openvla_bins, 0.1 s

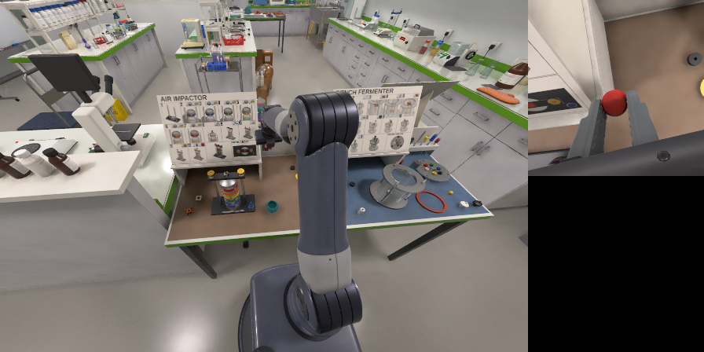R 13 -134 817, -7 33 94, 98 -16 13, 24. Base. Head -6 49. Camera 751, 0 -66 -75

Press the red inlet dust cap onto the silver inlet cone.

115 134 116 128 128 128 36 128 128 128 128 128
